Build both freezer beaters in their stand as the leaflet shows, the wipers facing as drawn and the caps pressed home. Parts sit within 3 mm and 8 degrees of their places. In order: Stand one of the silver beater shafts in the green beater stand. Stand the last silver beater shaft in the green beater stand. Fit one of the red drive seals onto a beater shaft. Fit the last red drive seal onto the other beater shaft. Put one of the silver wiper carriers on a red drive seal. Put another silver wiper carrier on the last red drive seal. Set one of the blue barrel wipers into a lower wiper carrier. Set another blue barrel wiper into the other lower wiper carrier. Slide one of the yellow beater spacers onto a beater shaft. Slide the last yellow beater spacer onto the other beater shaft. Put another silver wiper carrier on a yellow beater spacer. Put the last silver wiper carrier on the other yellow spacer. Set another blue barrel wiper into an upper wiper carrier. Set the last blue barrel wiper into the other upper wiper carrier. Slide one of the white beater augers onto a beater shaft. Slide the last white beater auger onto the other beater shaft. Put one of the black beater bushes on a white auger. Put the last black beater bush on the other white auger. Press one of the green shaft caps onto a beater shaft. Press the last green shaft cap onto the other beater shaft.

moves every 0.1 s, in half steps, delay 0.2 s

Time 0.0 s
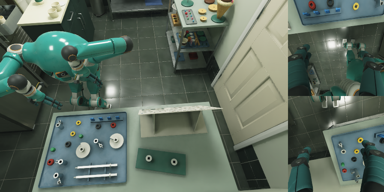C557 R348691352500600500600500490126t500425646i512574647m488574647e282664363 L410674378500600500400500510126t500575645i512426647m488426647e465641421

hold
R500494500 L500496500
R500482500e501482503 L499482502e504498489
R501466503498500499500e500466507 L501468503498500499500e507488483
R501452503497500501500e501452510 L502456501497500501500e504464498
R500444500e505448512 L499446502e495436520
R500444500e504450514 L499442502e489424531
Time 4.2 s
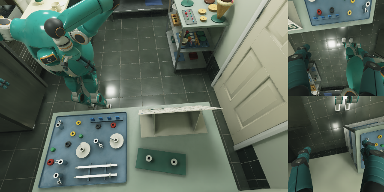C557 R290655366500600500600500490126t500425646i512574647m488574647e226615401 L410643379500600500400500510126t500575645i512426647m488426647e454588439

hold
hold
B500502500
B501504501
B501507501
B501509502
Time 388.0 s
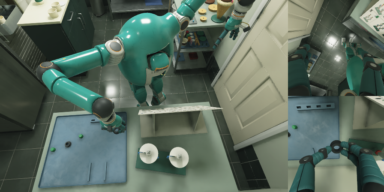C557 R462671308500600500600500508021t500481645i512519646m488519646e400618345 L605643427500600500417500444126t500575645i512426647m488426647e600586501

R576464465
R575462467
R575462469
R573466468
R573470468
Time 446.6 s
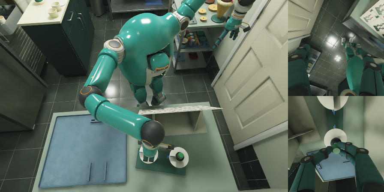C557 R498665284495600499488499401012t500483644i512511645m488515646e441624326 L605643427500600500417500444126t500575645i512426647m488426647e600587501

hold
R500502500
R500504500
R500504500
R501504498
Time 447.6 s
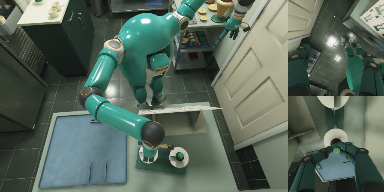C557 R498667284495600499488499401012t500483644i512511645m488515646e441625325 L605643427500600500417500444126t500575645i512426647m488426647e600587501

R501502498
R501502498
R500504500
hold
R500504500
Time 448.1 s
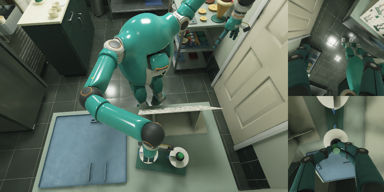C557 R498668284495600499488499401012t500483644i512511646m488515646e441626325 L605643427500600500417500444126t500575645i512426647m488426647e600587501

R500504500
R500504500
R500504500
R498504499
hold
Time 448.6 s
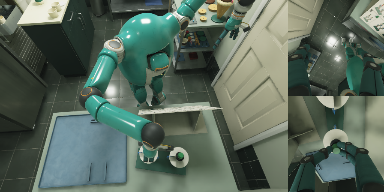C557 R498669284495600499488499401012t500483644i512511646m488515646e440626325 L605643427500600500417500444126t500575645i512426647m488426647e600587501

R500502500
hold
hold
hold
R500502500
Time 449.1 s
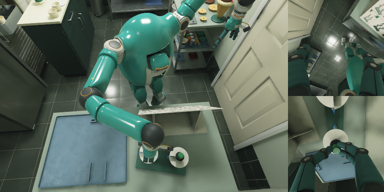C557 R498669284495600499488499401012t500483644i512511646m488515646e440626325 L605643427500600500417500444126t500575645i512426647m488426647e600587501

R500504500
R499504502
R499506502
hold
R501508498
hold
R498510499
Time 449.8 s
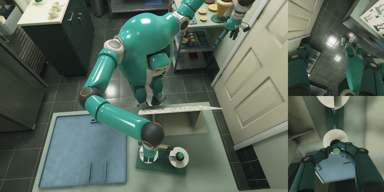C557 R498669284495600499488499401012t500483644i512511646m488515646e440626325 L605643427500600500417500444126t500575645i512426647m488426647e600587501

hold
R498512499
hold
R501500498500500500500 L501500498
hold
R498502499
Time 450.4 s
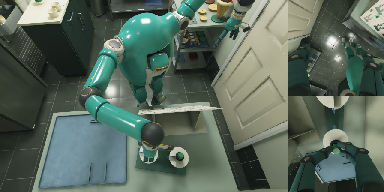C557 R498669284495600499488498401012t500484644i512511646m488515646e440626325 L605643427500600500417500444126t500575645i512426647m488426647e600587501

hold
hold
hold
R500502500502500501500t500521490i500488495m500478490
Rt500510496i500495498m500490496
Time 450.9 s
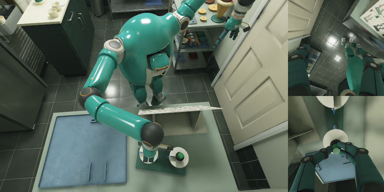C557 R498669284496600499488498401012t500484644i512511646m488515646e440626325 L605643427500600500417500444126t500575645i512426647m488426647e600587501

Rt500499500i500501500m500501500
Rt500498500i500502500m500502500
Rt500497500i500503500m500503500
Rt500497500i500504500m500503500
Rt500490500i500515500m500510500
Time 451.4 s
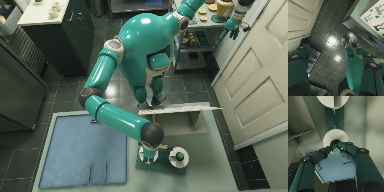C557 R498669284496600499488499401017t500481645i512513646m488517646e440626325 L605643427500600500417500444126t500575645i512426647m488426647e600587501

Ri500515501m500510501
Rt500494501i500511501
hold
Rm500501500
R500498500
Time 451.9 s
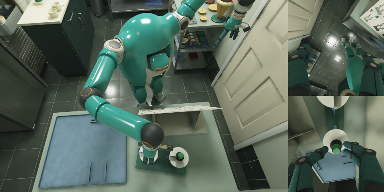C557 R498669284495600500488499401039t500471646i512528647m488528647e440626325 L605643427500600500417500444126t500575645i512426647m488426647e600587501

R500486500t500499500
R498470499
R492460504500502494500
R484458510498504485500t500496500i500504500m500504500
R467468517497506476500
R453484523496508472500m500504500
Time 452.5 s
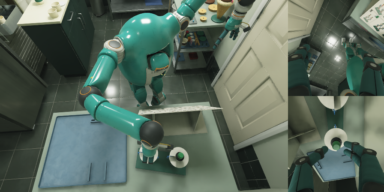C557 R497662285499600499487499401040t500471646i512528647m488528647e437624326 L605643427500600500417500444126t500575645i512426647m488426647e600587501

R445494529495512469500t500492500i500508500m500508500
R442500532495512469500t500496500i500504500m500504500
R439504534495510469500t500489500i500511500m500511500
R439506534495510469500t500497500i500504500m500504500
R439506534495512469500t500490500i500511500m500511500
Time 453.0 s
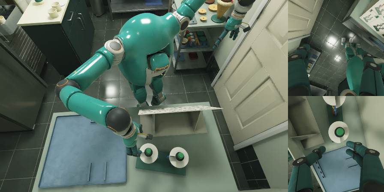C557 R484659292525596493478499403055t500463646i512535647m488535647e407622339 L605643427500600500417500444126t500575645i512426647m488426647e600587501

R441508534492512470500t500497500i500504500m500504500
R441516536492510470500t500489500i500511500m500511500
R440524538490510470500t500496500i500504500m500504500e451440617
R436528537489510469500t500489500i500511500m500511500
R436528537488510471500t500496500i500504500m500504500
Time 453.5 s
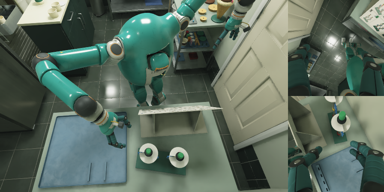C557 R468662301550585483467500405078t500452646i512547647m488547647e386607369 L605643427500600500417500444126t500575645i512426647m488426647e600587501

R441526534489512474500t500489500i500511500m500511500
R451522531491510476500t500496500i500503500m500503500e467522573
R463518524493506481500t500490499i500510499m500510499e468540555
R474514517495504488500t500485499i500515499m500515499
R487510509500502494500t500485500i500516500m500516500e490522520
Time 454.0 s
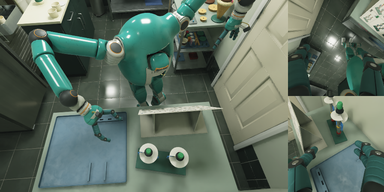C557 R453668310567567468458499409098t500442646i512557647m488557647e377608392 L605643427500600500417500444126t500575645i512426647m488426647e600587501

Ri500511500m500511500
Rt500496500m500504500
hold
hold
R500502500
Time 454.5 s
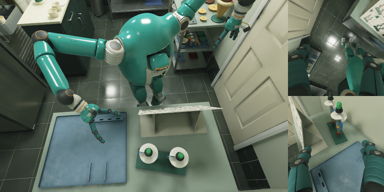C557 R451670312569564467457500410126t500425646i512574647m488574647e376611394 L605643427500600500417500444126t500575645i512426647m488426647e600587501

hold
hold
hold
hold
hold
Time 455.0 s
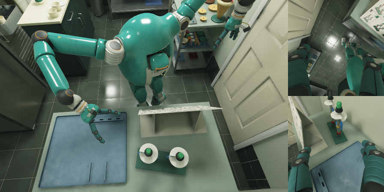C557 R451670312569564467457500410126t500425645i512574647m488574647e376611394 L605643427500600500417500444126t500575645i512426647m488426647e600587501

hold
hold
hold
hold
hold
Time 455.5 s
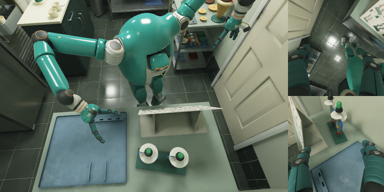C557 R451670312569564467457500410126t500425645i512574647m488574647e376611394 L605643427500600500417500444126t500575645i512426647m488426647e600587501

done
